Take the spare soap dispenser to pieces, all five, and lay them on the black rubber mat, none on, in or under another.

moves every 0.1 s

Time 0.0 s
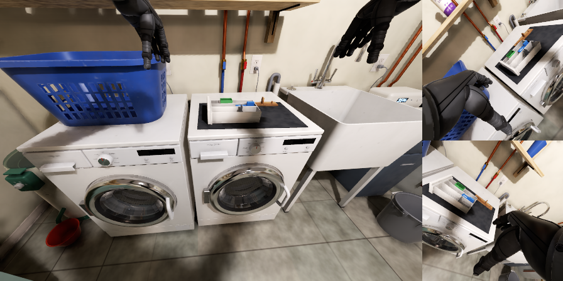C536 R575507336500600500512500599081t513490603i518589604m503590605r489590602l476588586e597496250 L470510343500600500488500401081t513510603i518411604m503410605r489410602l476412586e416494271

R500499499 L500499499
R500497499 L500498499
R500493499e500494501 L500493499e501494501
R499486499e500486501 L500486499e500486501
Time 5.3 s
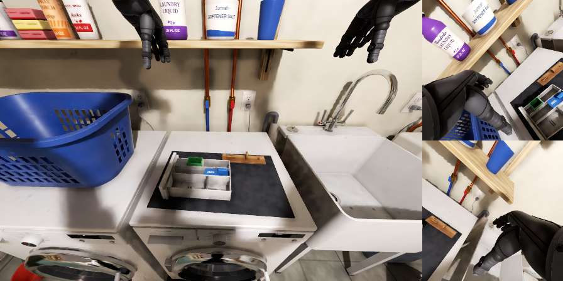C536 R575507336500600500512500599081t513490603i518589604m503590605r489590602l476588586e596496250 L470510343500600500488500401081t513510603i518411604m503410605r489410602l476412586e416494270

hold
hold
hold
R495506500t500502501i500498501m500497500r500497500l500498501 L501507499500500498500t500498501i500502501m500503500r500503500l500502501
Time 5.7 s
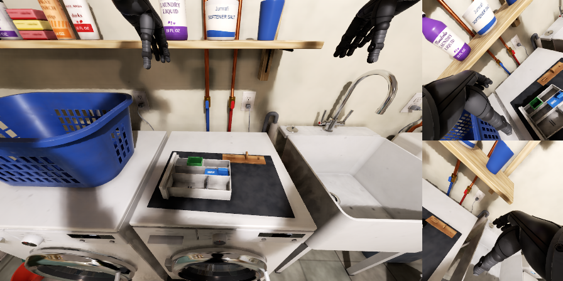C536 R575507336500600500512500599081t513490603i518589604m503590605r489590602l476588586e597496250 L470510343500600500488500401081t513510603i518411604m503410605r489410602l476412586e416494271

R489513500t500508501i500492501m500492500r500492500l500494503 L503516498500500496500t500492501i500508501m500508500r500508500l500506503
R480526500t500511501i500488501m500488500r500488500l500492504 L505532497499500492500t500489501i500512501m500512500r500512500l500508504
R471536502500499500500t500512500i500488500m500488500r500488500 L507545496499500489500t500488500i500512500m500512500r500512500
R464546503t500512500i500489500m500488500r500488500l501494503 L509557496498500487500t500488500i500511500m500512500r500512500l501506503
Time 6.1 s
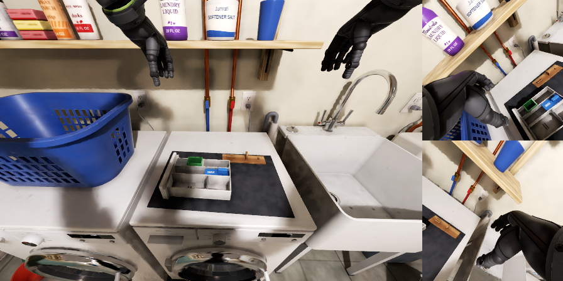C536 R568515337500600500512500599062t513502604i518576605m503577605r490577602l476580590e597497250 L472521342509600499488500401062t513498604i518424605m503423605r490423602l476420590e411497271

R460551504t500512500i500489500m500488500r500488500l501491502 L511563496498500485500t500488500i500511500m500512500r500512500l501509502
R459554503500499500500t500514500i500488500m500488500r500488500l500487502e500507514 L512567496498499484500t500486500i500512500m500512500r500512500l500513502
R458555503t500513500i500489500m500488500r500488500l500486501e500510520 L512568495498499483500t500487500i500511500m500512500r500512500l500514501
R458555503500498501500t500511500i500488500m500488500r500488500l500488500e499511525 L513568495498499483500t500489500i500512500m500512500r500512500l500512500
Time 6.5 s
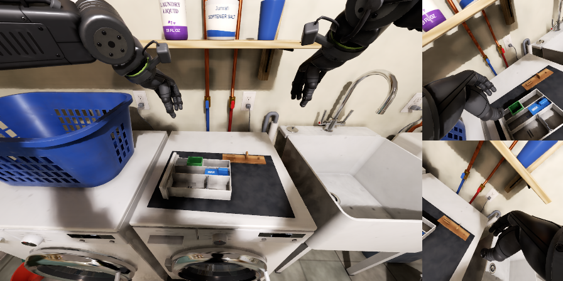C536 R555533339501600500511500599032t513517605i518562606m503562605r490562602l477565592e598498254 L477543342526597498489500401032t513483605i518438606m503438605r490438602l477435592e403504273

R458555503t500508500i500494500m500495500r500495500l500490500 L513568495498500483500t500491500i500506500m500505500r500505500l500510500
R458555504t500503500i500495500m500495500r500495500l500496500 L513568496498500483500t500497500i500506500m500505500r500505500l500504500e486526515
R458556503501499501500t500503500l500497500 L512569496498500484500t500497500m500503500l500503500e489528518
R458556503t501507498i500494499m500496499 L512569495498500484500t501493498i500506499m500504499
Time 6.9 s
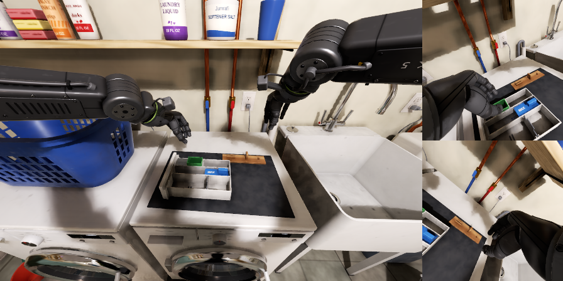C536 R541551340500600500510500599021t513522605i518556606m503556605r490556602l477558592e594500262 L482565341543590496489500401020t513477605i518445606m503444605r490444602l477442592e398512277

R458556503500498500500t500501500i500499500m500499500 L512568495498500484500t500499500i500501500m500501500
R459555503 L512565495498500484500
R459555504 L511560495498500486500i500498500
R459555504501499501500t500499500e463509534 L507548496499500490500
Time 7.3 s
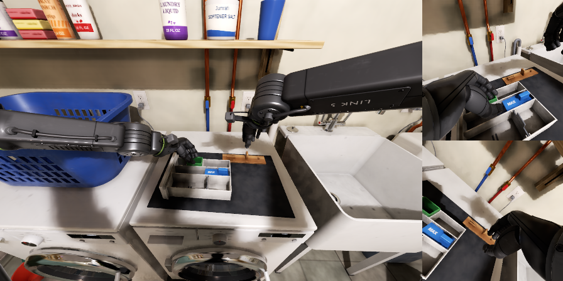C536 R527570342501600500509500600019t513524604i518555606m503555605r490555602l477558592e584502273 L486586339558582493489500401018t513476605i518446605m503445605r490445602l477442592e396523284

R459555504501499501500e460512534 L504534497
R461552503e466521535 L501519499
R466548502500498501500e478533537
R477539501e491537532
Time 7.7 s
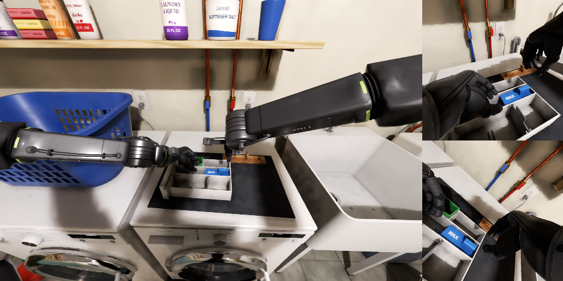C536 R515587343500600500507500600019t513524604i518555606m503555605r490555602l477557592e574508284 L487593339560580494489500401019t513476605i518445605m503445605r490445602l477442592e395531287

R488530500e498530522
R496517500501500501500e500518512
R499508499
L501499498
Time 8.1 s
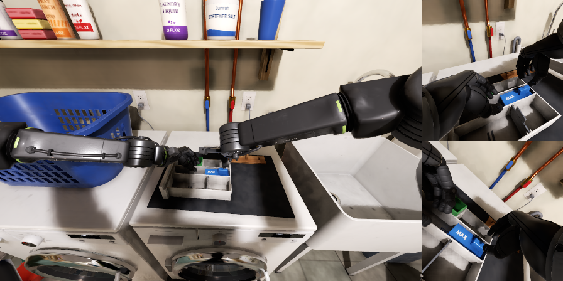C536 R513593343500600500507500600019t513524604i518555606m503555605r490555602l477557592e573515289 L487592339560580494489500401019t513476605i518445605m503445605r490445602l477442592e394531287

hold
hold
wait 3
R502498498 L501499498
hold
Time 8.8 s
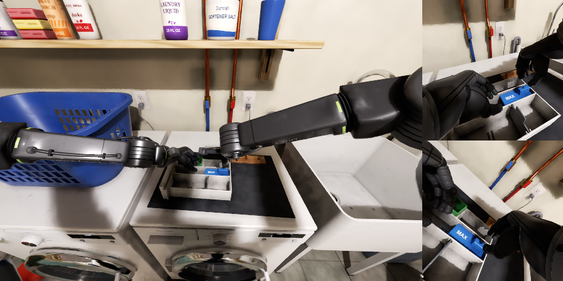C536 R513593343500600500507500600019t513524604i518555606m503555605r490555602l477557592e573515289 L487592339560580494489500401019t513476605i518445605m503445605r490445602l477442592e395531287

hold
hold
L501499499
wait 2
R501505498 L501507499
R501511498 L501515498e505505507
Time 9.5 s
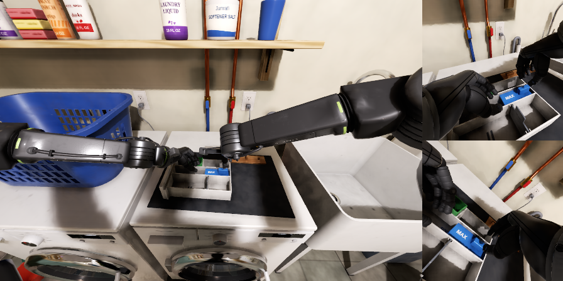C536 R513594343500600500507500600019t513524604i518555606m503555605r490555602l477557592e573515289 L487593339560580494489500401019t513476605i518445605m503445605r490445602l477442592e395532288

R501517498 L501525498e505509510
R501518499e501515509 L501529498e507511511
R502517499e504518509 L501528499e506512511
R501514499e505519508 L501523499e506509510
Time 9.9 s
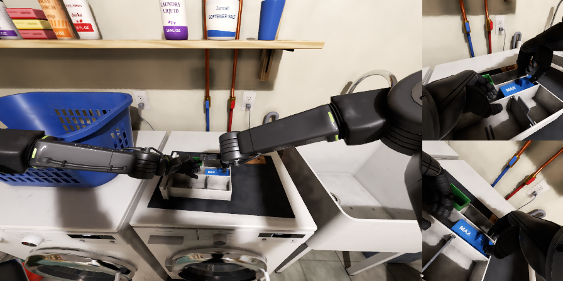C536 R513599343500600500507500600019t513524604i518555606m503555605r490555602l477557592e573519291 L487602339560580494489500401019t513476605i518445605m503445605r490445602l477442592e396535291

R501510498e503513506 L501515499
R501505498e502508504
hold
hold
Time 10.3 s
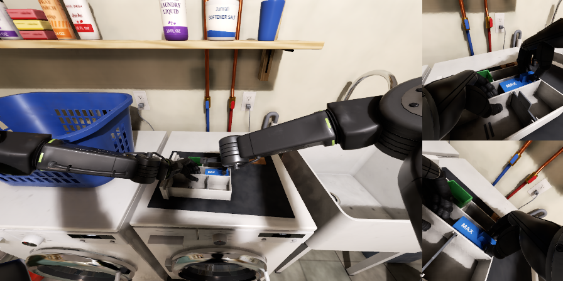C536 R513601343500600500507500600019t513524604i518555606m503555605r490555602l477557592e574522293 L487605339560580494489501401018t513476605i518445605m504446605r490445602l477442592e397537292

hold
Rt500502500i500496500m500497500r500497500l500497500 Lt500497500i500502500m500502500r500503500l500503500
Rt500504500i500494500m500495500r500495500l500495500 Lt500495500i500504500m500505500r500505500l500505500
Ri500494500m500495500r500495500l500495500 Lt500495500i500504500r500505500l500505500
Rt500504501i500494500m500495500r500494500l500494500 L501499499t500495500i500504500m500505500r500505500l500506500
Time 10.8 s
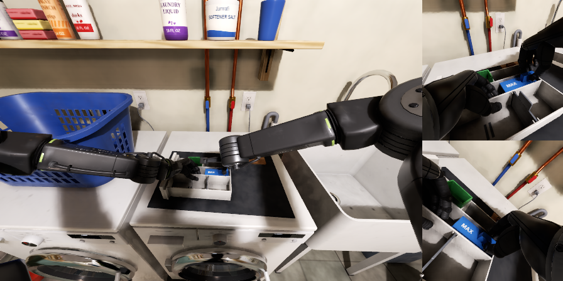C536 R513602343500600500507500600012t513526604i518550606m503551605r490551602l477553592e574522293 L487606339560580494489500401011t513473605i518448605m504450605r490449602l477447592e397537292

Rt500499500i500494500m500495500r500494500l500494500 Lt500495500i500504500m500505500r500505500l500506500
Ri500493500m500494500r500494500l500494500 Lt500495500i500504500m500505500r500505500l500506500
Rt500501499i500497499m500498499r500494500l500494500 Lt500495500i500505500m500505500r500505500l500506500
Rt501517495i499491496m500497498r500495500l500495500 Lt500495500i500505500m500500499r500505500
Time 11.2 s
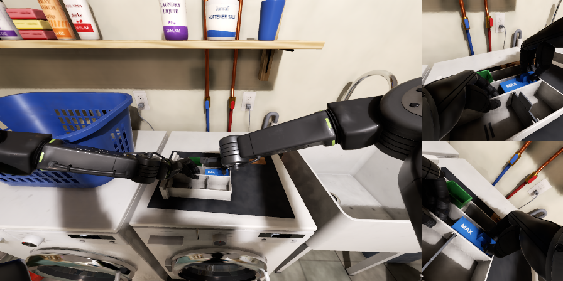C536 R513601343500600500507500600010t513524605i518546606m503547606r489544603l476546592e574522293 L487606339560580494489500401001t513468605i518453605m504454606r490454603l476454592e397537292

Rt503530488i499486493m500495496 Lt500499500i500505500r500501500
Rt505537481i498481490m501492495 Lt500492497i500503498m500503498r500502499l500503500
Rt505535482i498480490 Lt502479490i499510495m500508497r501505498
Rm501491495 L501500498t504469482i498516491m500511496r501506497l501503499
